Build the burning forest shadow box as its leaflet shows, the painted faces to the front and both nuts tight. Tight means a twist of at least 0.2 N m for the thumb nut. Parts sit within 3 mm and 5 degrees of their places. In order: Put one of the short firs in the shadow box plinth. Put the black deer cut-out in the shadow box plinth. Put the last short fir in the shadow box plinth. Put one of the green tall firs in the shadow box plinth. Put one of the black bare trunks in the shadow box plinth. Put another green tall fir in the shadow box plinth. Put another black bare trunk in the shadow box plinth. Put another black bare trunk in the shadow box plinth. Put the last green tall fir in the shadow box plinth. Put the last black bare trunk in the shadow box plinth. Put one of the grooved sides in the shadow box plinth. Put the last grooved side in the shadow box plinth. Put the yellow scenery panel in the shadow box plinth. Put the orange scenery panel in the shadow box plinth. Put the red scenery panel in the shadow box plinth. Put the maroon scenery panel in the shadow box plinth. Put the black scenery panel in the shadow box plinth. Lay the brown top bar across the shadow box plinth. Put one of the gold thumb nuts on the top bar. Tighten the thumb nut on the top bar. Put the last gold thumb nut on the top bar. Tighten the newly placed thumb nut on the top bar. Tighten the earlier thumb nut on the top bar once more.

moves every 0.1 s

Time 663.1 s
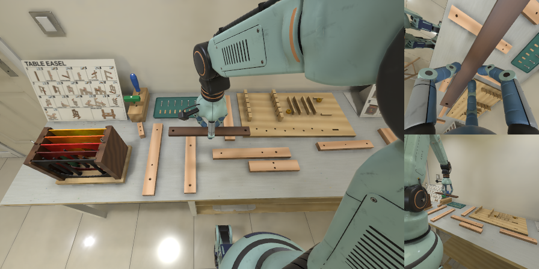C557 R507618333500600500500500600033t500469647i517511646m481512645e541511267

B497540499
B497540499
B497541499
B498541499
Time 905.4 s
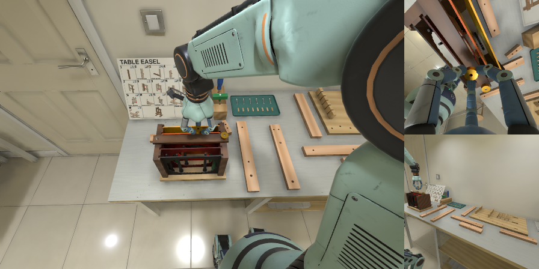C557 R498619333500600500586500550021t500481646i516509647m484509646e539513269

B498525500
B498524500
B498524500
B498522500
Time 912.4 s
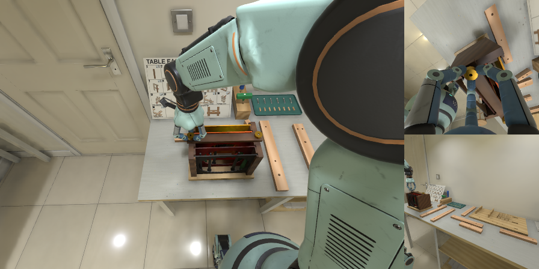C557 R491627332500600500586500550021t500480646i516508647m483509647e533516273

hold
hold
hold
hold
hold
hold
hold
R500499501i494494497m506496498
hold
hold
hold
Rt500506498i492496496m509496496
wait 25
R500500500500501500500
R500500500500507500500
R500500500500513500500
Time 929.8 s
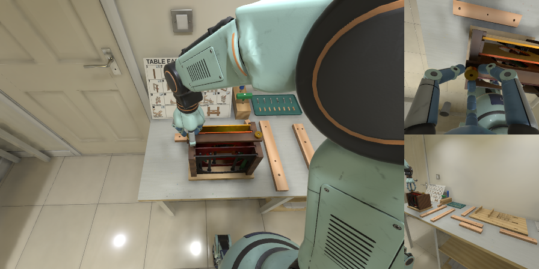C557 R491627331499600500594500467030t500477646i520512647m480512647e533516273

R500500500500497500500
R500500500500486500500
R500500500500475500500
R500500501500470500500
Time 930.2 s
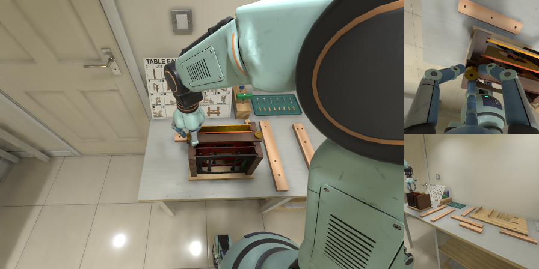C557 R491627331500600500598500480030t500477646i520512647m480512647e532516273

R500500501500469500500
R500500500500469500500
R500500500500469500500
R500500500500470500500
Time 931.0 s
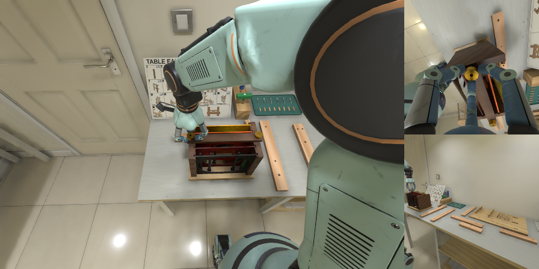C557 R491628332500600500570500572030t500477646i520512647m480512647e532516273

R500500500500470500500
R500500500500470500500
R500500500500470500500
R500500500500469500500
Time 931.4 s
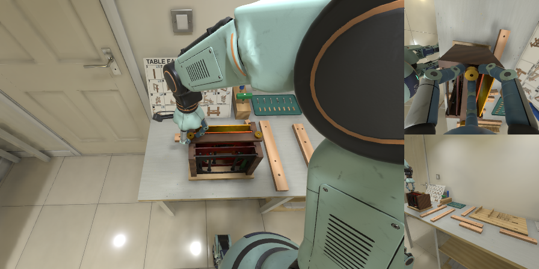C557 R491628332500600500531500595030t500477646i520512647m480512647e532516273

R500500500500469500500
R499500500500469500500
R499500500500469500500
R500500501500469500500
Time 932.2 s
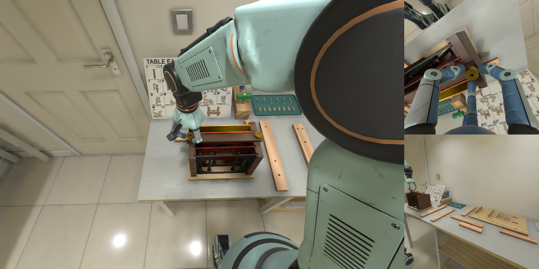C557 R491628332500600500447500585030t500477646i520512647m480512647e532516273

R500500500500469500500
R500500499500470500500
R500500499500470500500
R499500500500472500500
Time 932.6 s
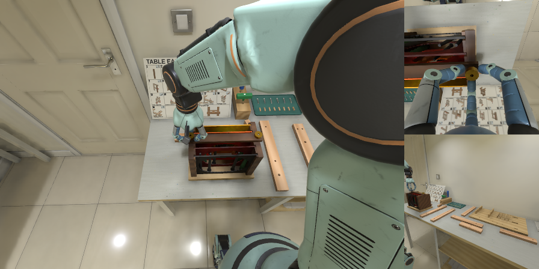C557 R491628332501600500414500552030t500477646i520512647m480512647e532516273

R500500500500484500500
R500500500
R500500500500499500500
hold
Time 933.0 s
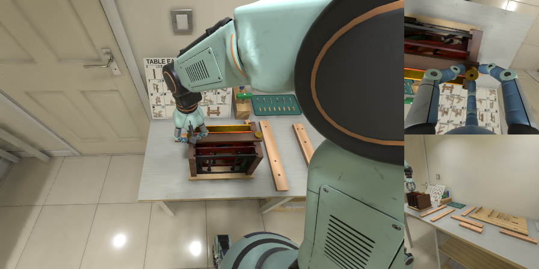C557 R491627332500600501406500533030t500477646i520512647m480512647e532516273

hold
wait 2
Rt500505500i496497500m504497500
hold
Rt500505500i496497500m504497500
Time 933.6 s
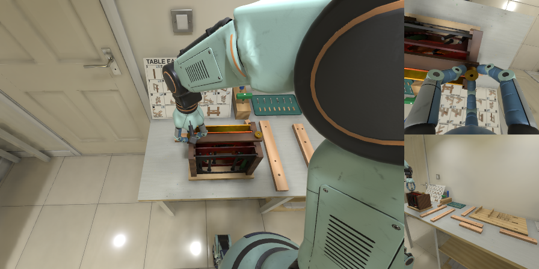C557 R491628332500600501406500533024t500481647i517510647m482510647e532516273

Rt500500499i499500500m502499500
Rt500503499i495498498m504498498
Rt500507497i491495496m508495496
Rm509495495
Ri492495496
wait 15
R500500500500504500500
R500500500500519500500
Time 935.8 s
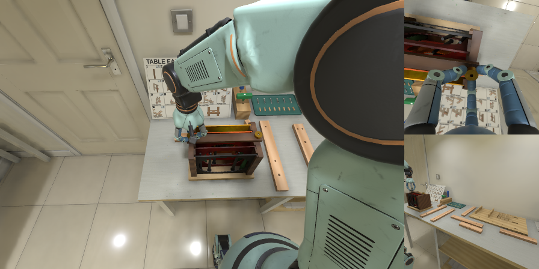C557 R491628332500600500406500535021t500482646i516509647m484510646e532516273

R500500500500533500500
R500500500500539500500
R500499500500540500500
R500499500500540500500
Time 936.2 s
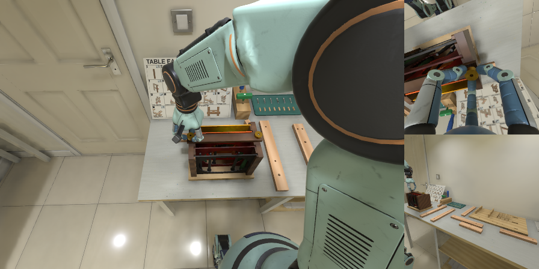C557 R491628332501600500432500573021t500482646i516509647m484510646e532516273

R500500500500540500500
R500500500500540500500
R500500500500540500500
R500500500500540500500
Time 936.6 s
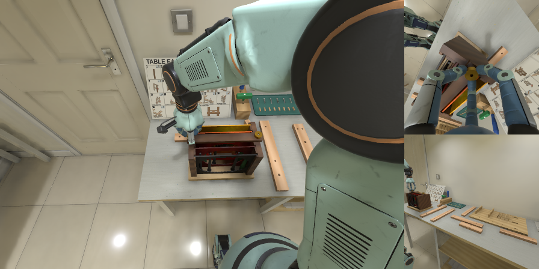C557 R491628332501600500485501599021t500481646i516509647m484510646e532516273

R500499500501539500500i491497496m507494496
R500499500501540500500
R500500500500540501500
R501500500500539501500
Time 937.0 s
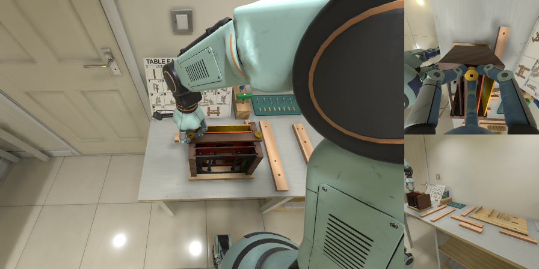C557 R491628332500600500550500587021t500482646i516510646m484509646e532516273

R501499500500539500500
R500500500500540500500
R500500500500540500500
R500499500500540500500
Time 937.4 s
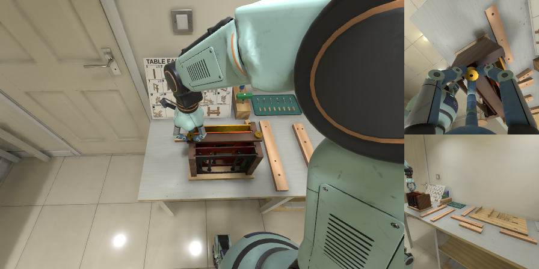C557 R491628332500600500590501543021t500481646i516510646m484509646e532516273

R500500500500539500500
R500500500500539500500i493495496
R500499500500540500500
R500499500500536500500
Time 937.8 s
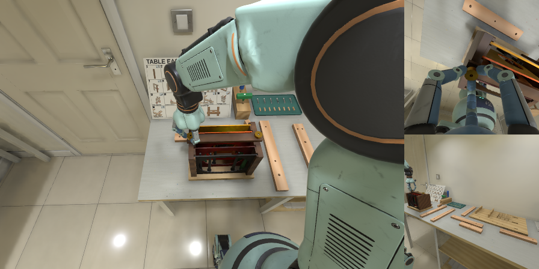C557 R491628331499600500599501485021t500481646i516510646m484509646e532516273

R500500500500522500500
Rt500505497i494496497m506496497
Rt500504498i495497498m505497498
hold
R500500500t500503499i497498499m503497499
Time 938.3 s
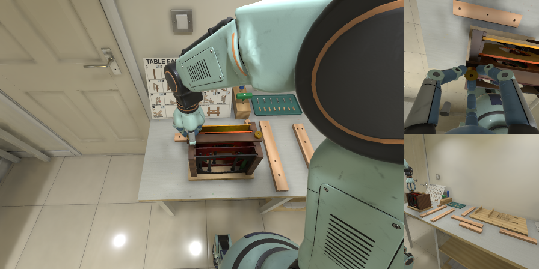C557 R491628331499600500594501467023t500480647i517510647m483510647e532516273

Rt500501500i499499500m501499500
Rt500499500i501500500m499500500
Rt500497500i503501500m497502500
hold
hold
Rt500499500i501501500
Rt500499500i501501500
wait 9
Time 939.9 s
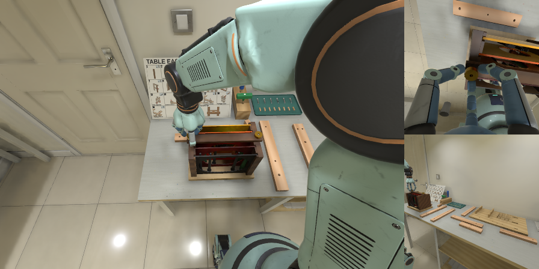C557 R491628331499600500594501467030t500477646i520511647m480512647e532516273

R500500500500497500500
R500500500500486500500
R500500500500475500500
R500500500500470500500
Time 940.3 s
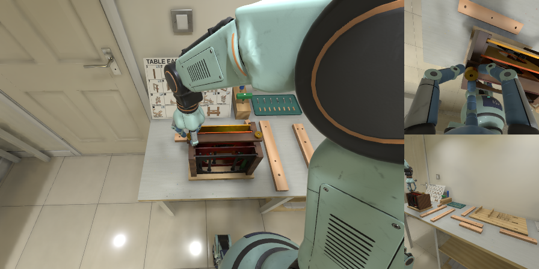C557 R491628331499600500598501481030t500477646i520512647m480512647e532516273

R500500500500469500500
R500500500500470500500
R500500500500469500500
R499500500500469500500
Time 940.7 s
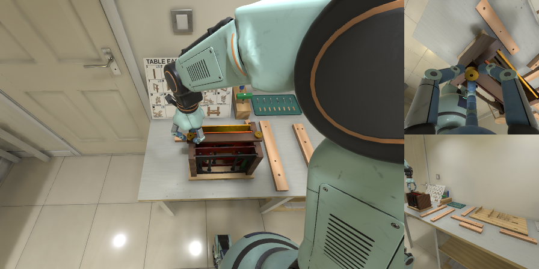C557 R491628331500600500595500533030t500477646i520512647m480512647e532516273

R499500500500470500500
R500500500500469500500
R500500501500469500500
R500500501500469500500
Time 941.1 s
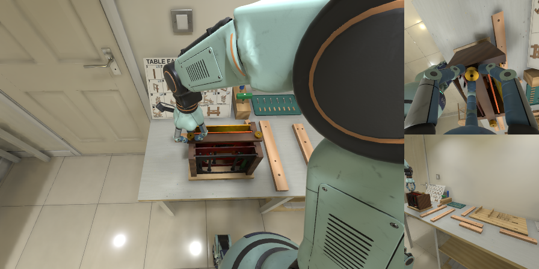C557 R491628332500600500570500571030t500477646i520512647m480512647e532516273

R500500500500470500500
R501500500500470500500
R501500500500470500500
R500500500500470500500
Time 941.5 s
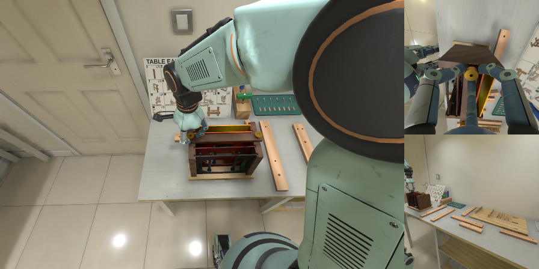C557 R491628332500600500531500595030t500477646i520512647m480512647e532516273

R500500500500469500500
R500500500500469500500
R500500500500469500500
R500500500500469500500
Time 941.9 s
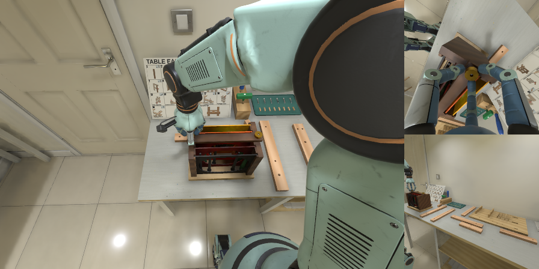C557 R491628332500600500485500599030t500477646i520512647m480512647e532516273

R500500500500470500500
R500500500500469499500
R500500500500469499500
R499500500500469500500
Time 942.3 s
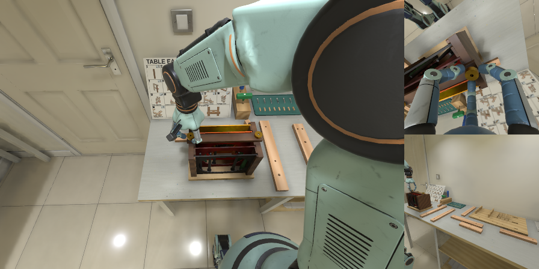C557 R491628332501600500442500581030t500477646i520512647m480512647e532516273

R500500499500470500500
R500500499500470500500
R500500500500469500500
R500500500500472500500
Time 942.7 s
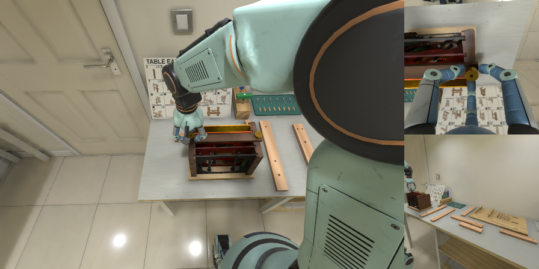C557 R491628331501600501412500547030t500477646i520512647m480512647e532516273

R500500500500484500500
R500500500500495500500
hold
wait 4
Rt500505500i496497500m504498500
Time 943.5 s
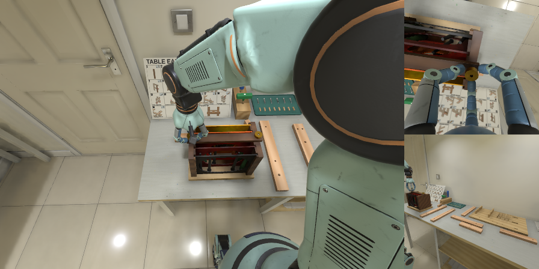C557 R491628331501600501406500533030t500477646i520512647m480512647e532516273

hold
Rt500505500i495497500m504497500
Ri499500500m500499500
Rt500503499i495498498m504497498
Rt500506497i491495495m509495495
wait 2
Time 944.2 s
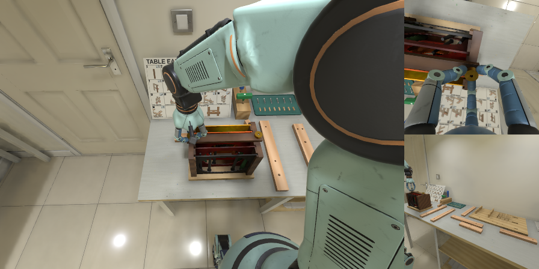C557 R491628331501600501406500533021t500482646i516509646m484510646e532516273

hold
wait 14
R500499500500504500500
R500499500500518500500
R500500500500532500500
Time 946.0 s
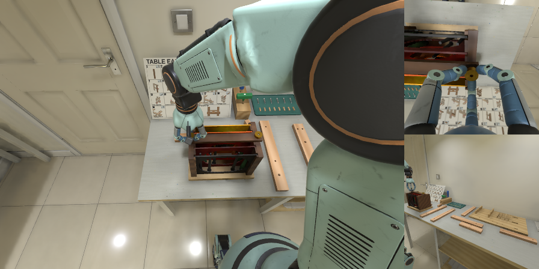C557 R491628331501600500413500550021t500482646i516509646m484510646e532516273

R500500500500538500500
R500499500500540500500
R500499500500540500500
R500500500500540500500
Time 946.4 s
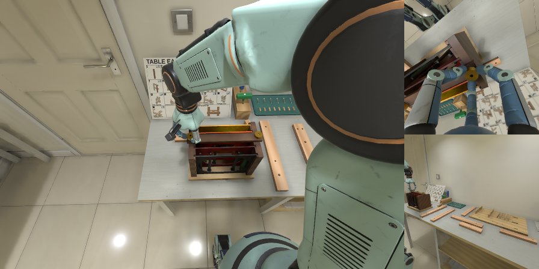C557 R491628332501600500450501586021t500482646i516509646m484510646e532516273

R500500500500540501500
R500499500500540501500
R500499500500539500500
R500500500500539500500
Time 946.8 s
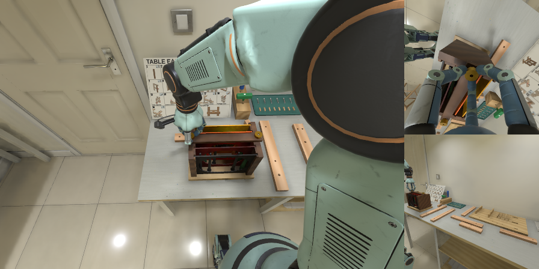C557 R491628332500600499507501600021t500482646i516509646m484510646e532516273

R500500500500540500500i491497496m507494496
R500499500500540500500
R500499500500540500500
R500500500500540500500
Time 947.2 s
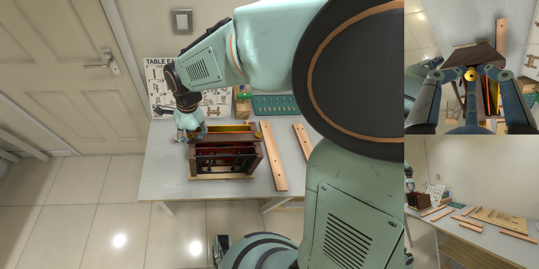C557 R491628332500600499568501573021t500482646i516509646m484510646e532516273

R500500500500540500500
R500499500500539500500
R500499500500540500500
R500500500500540500500
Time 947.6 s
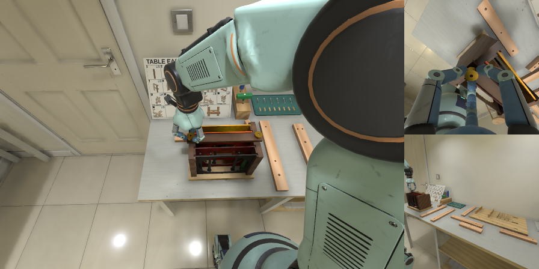C557 R491628332499600499597501522021t500482646i516510646m483510646e532516273

R500500500500540500500
R500499500500540500500
R500499500500536500500
R500500500500522500500
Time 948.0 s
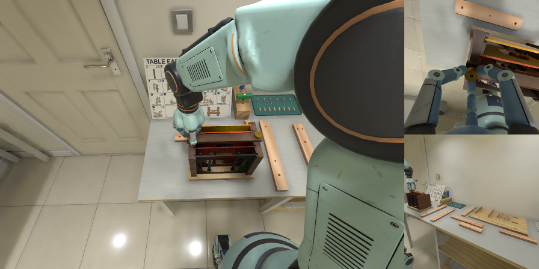C557 R491628331499600500595501469021t500482646i516510646m483510646e532516273

hold
Ri493495497m507495497
R500499500
R500500500500500500500t500504498i495497498m505496498
Rt500501499i498499499m502499499
Rt500499500i501501500m499501500
Rt500497500i503502500m497502500
hold
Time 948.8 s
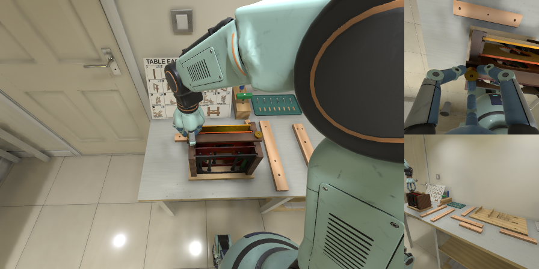C557 R491628331499600500594501467025t500480646i517510647m482511646e532516273

Rt500498500
Rt500498500
Ri501500500
hold
Ri501500500
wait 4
R500500500500497500500
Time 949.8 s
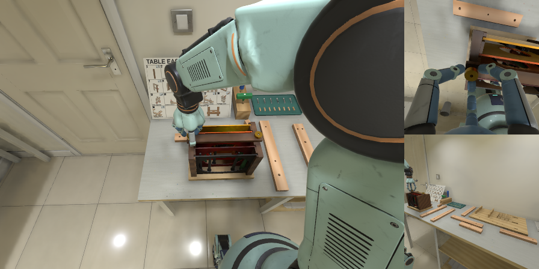C557 R491628331499600500594501467030t500477646i520511647m480512646e532516273

R500500500500486500500
R500500500500475500500
R500500500500470500500
R500500500500469500500
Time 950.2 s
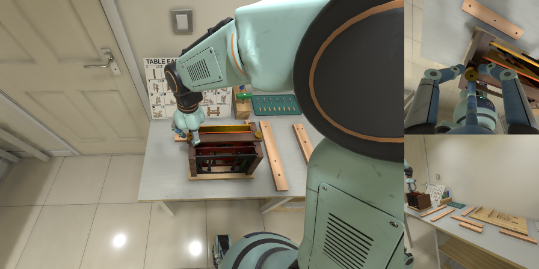C557 R491628331499600499600501497030t500477646i520511647m480512646e532516273

R500500500500469500500
R500500500500470500500
R500500500500469500500
R500500500500469500500
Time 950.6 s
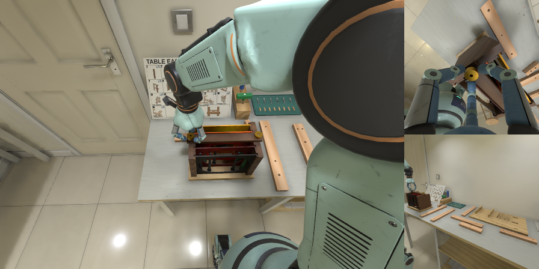C557 R491628332500600499593501537030t500477646i520511647m480512646e532516273

R500500500500469500500
R500500500500469500500
R500500500500469500500
R500500500500469500500
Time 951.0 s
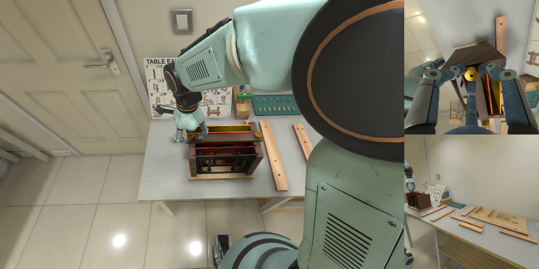C557 R491628332500600499566501575030t500477646i520511647m480512646e532516273

R500500500500470500500
R500500500500469500500
R500500500500469500500
R500500500500469500500
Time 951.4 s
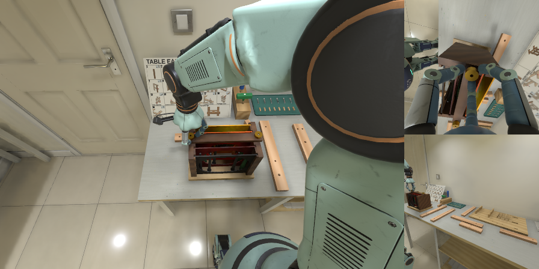C557 R491628332500600499520500598030t500477646i520511647m480512646e532516273

R500500500500469500500
R500500500500470500500
R499500500500470500500
R499500500500469500500
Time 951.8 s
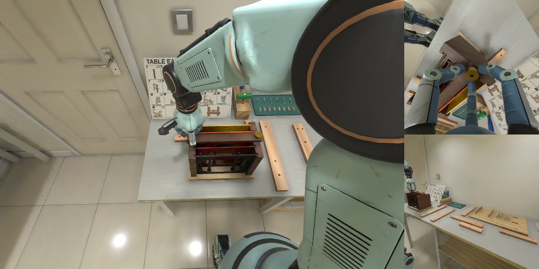C557 R491628332501600500474500597030t500477646i520511647m480512646e532516273

R500500500500469500500
R501500500500470500500
R501500500500469499500
R500500500500469499500
